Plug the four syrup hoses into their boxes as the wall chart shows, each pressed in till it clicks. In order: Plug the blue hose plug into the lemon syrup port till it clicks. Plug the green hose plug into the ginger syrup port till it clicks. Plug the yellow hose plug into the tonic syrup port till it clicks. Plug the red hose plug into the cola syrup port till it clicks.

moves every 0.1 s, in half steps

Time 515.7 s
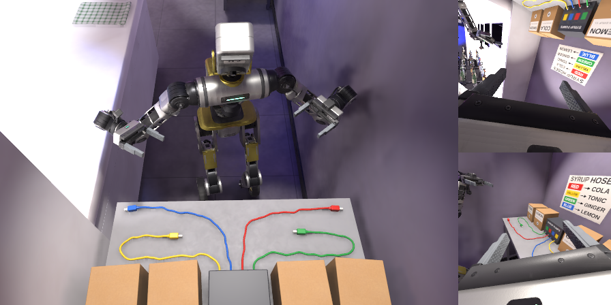C557 R435733408588507453458463417110e398793468 L572729429422507438563502422110e615790494

hold
R500494500 L500494500
R500482500e500482500 L500482500e500482500
R500466500e502466500 L500466500e498466500
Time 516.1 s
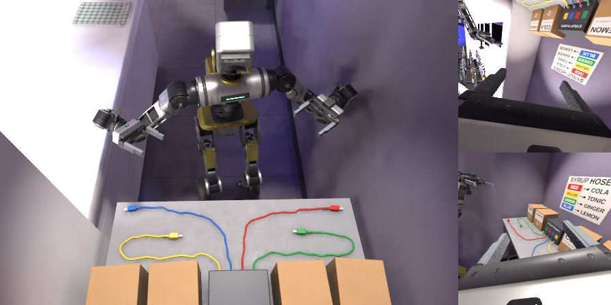C557 R435730408588507453458463417110e397791468 L572726429422507438563502422110e615788494

R500454500e500454500 L500454500e502454500
R500450500e494452498 L500448500e506450498
R500450500e496454498 L500450500e506452496
R500458500e500458500 L500458500e500458500
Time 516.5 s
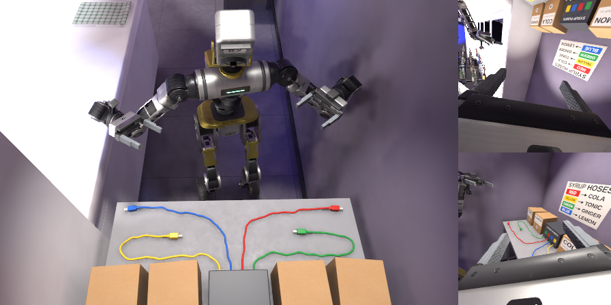C557 R435720408588507453458463417110e396781467 L572715429422507438563502422110e616778494

R500460500e502460500 L500462500e498462502
R500466500e506464502 L500468500e494466504
R500480500e508476504 L500480500e492478504
hold
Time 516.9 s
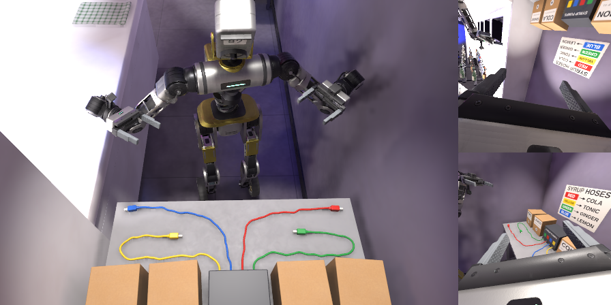C557 R435714408588507452458463417110e397773468 L572709429422507438563502422110e615771494

hold
hold
hold
hold
B500500498
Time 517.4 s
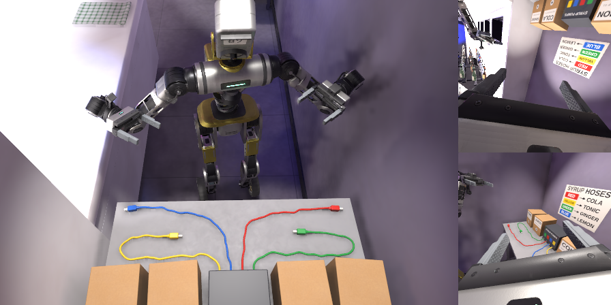C557 R435714408588507453458463417110e398773468 L572709429422507438563502422110e615771494

L500500500 B501500492
B502500483
B503500474
B504500466
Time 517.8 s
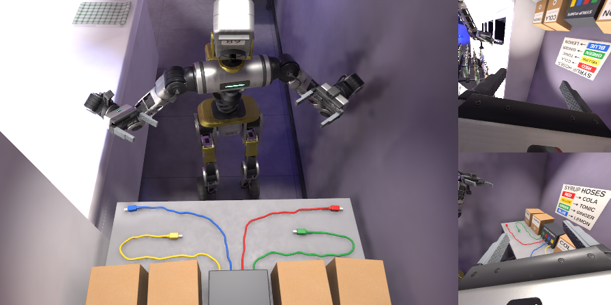C557 R431714411585507449454463419110e396773472 L569710425419507441559502419110e615771488

L498500500 B504500459
R498500502 B505500451
B506500444
B507499438
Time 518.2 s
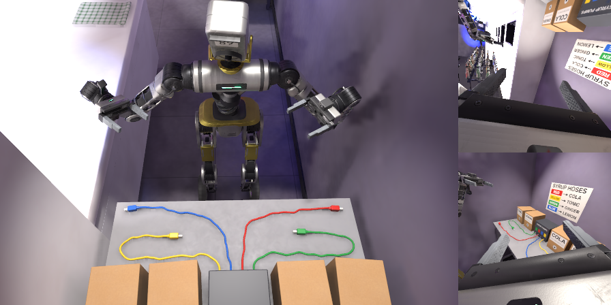C557 R419714420577507437443463427110e394773485 L557710415412507453547502412110e612771470

L500500498 B507499433
B508499429
B508500425
B508500421
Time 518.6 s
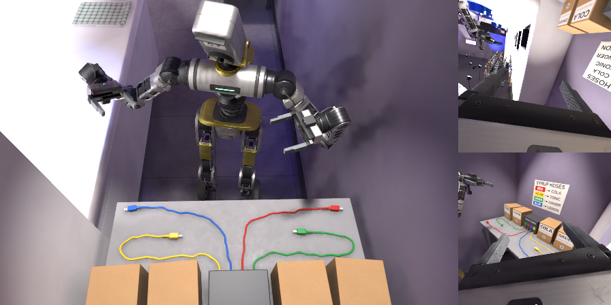C557 R404714436562507422429463440110e393773505 L538710401404507473527502404110e603771444

L498500500 B509499419
B509499418
B509499417
B509500417
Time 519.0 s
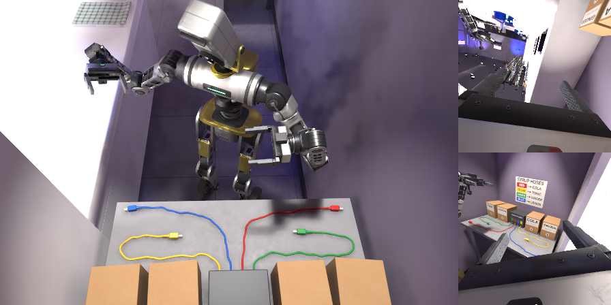C557 R392714459541507409416463460110e398774528 L512710392400507498502502400110e587771417

B509500419
B508499422
B508499424
B508499428
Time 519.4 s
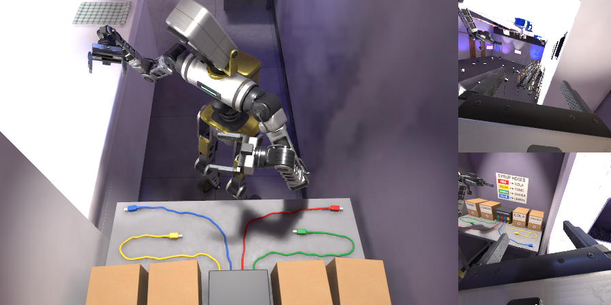C557 R385714483518507402409463481110e408774549 L487710389403507522479502402110e565771396

B507500433
L502500498 B506500439
B506500445
B506500451
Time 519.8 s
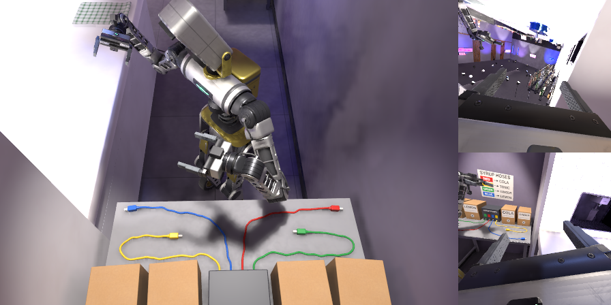C557 R384714502499507400407463498110e419774563 L467709391408507539461502408110e544771383

L500500500 B505500458
R500500498 B503500466
B502499475
L502500500 B502500483
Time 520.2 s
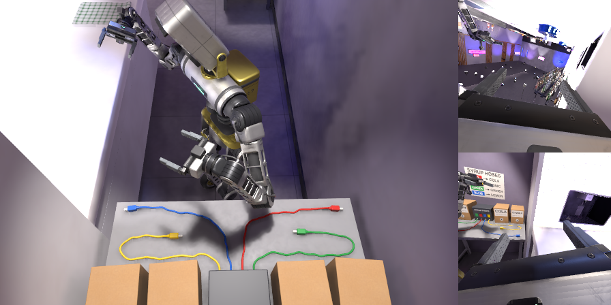C557 R385714512489507401407463507110e427773570 L456709393413507548452502412110e532771378

R498500498 L502500498 B501500491
hold
hold
hold
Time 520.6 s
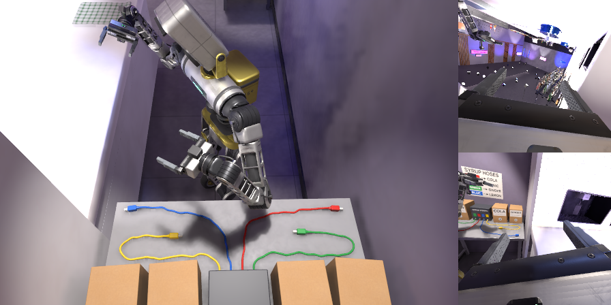C557 R385714514487507401408463509110e428773571 L454709394414507550450502414110e530771377

hold
L496500496506506496460
L495498492512512493460
L493498488517518491460
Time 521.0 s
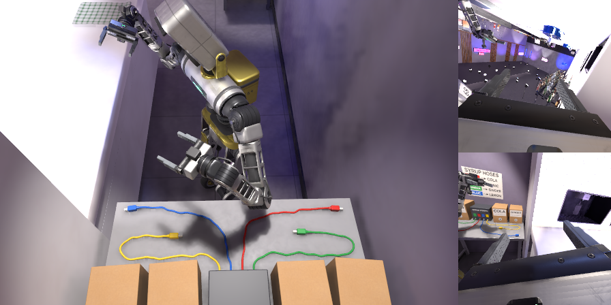C557 R385714514487507401408463509110e428773571 L453709393416507554446507416079e529770376

L491498485523522491470
L491498483527522492500
L491498481531520492500
L491498481532520494500
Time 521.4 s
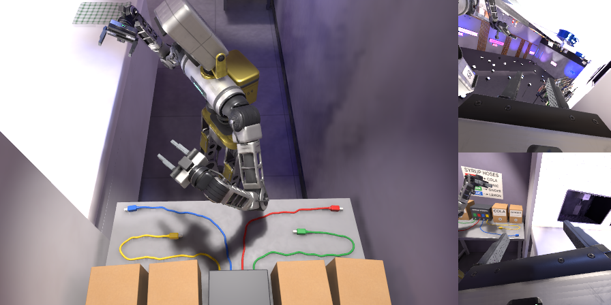C557 R385714514487507401408463509110e428773571 L451709389426500568435526429049e526769374

L489500481532518494500
L489502481534516496500
L491502483536514496500
L489504483536514496500
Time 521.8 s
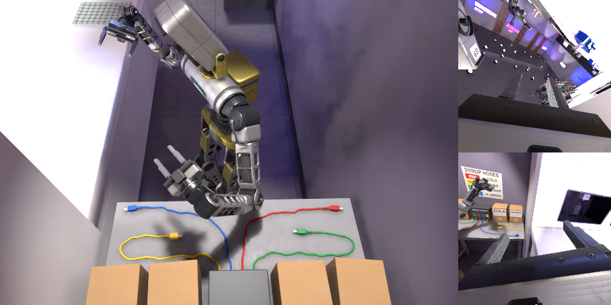C557 R385714514487507401408463509110e428773571 L449709386435484575428545447049e521772376

L487504483536512494500
L487504483536508494500
L487506485536506494500
L487506485537504492500
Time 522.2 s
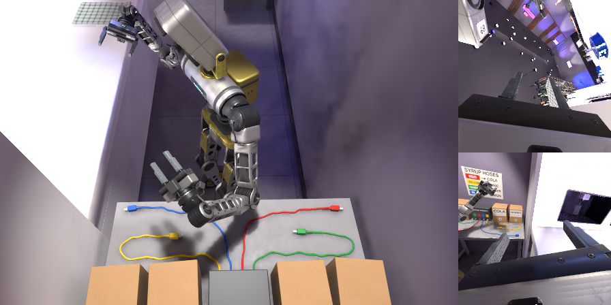C557 R385714514487507401408463509110e428773571 L447710382440466572427560467049e519776380

L487508485537502490500
L487508485537500488500
L487510485537498488500
L489512485535496486500
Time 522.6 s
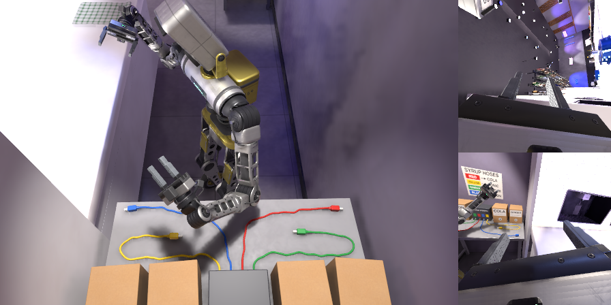C557 R385714514487507401408463509110e428773571 L444712379437452561432572486049e521781386

L489512485535494486500
L487514485535494486500
L487516487535494486500
L487518487535492484500
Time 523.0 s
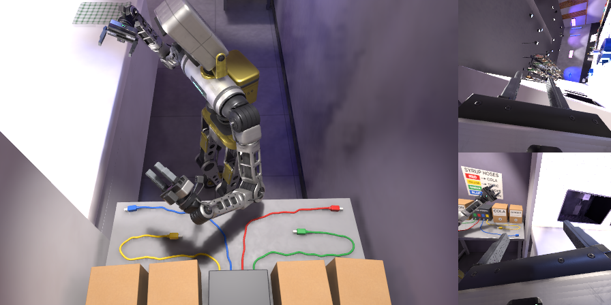C557 R385714514487507401408463509110e428773571 L441715376429445544441580504049e526784391

L487522487535490484500
L485526487535490486500
L483528489533492486500e522510529
L483532491533490484500e524508526
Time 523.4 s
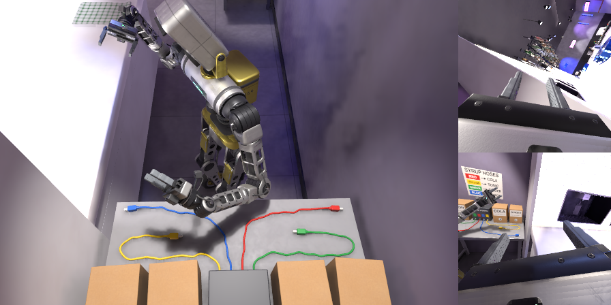C557 R385714514487507401408463509110e428773571 L438720373420445525449583521049e532786397

L483538491535490484500e529506524
L480544493535488486500e529502522
L478546497533488486500e529500522
L478550499533488486500e527498520
